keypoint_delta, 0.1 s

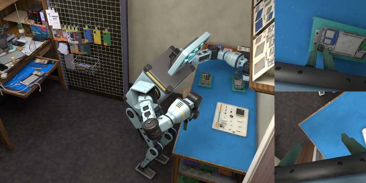R 339 1272 1188, 0 100 0, 61 0 79, 110. L 881 1420 1751, 0 100 0, 23 0 97, 17. Base. Camera 2329, 0 65 76, 100 0 0

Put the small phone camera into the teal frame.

R500500500 L482487479501500505498500496 B500500500
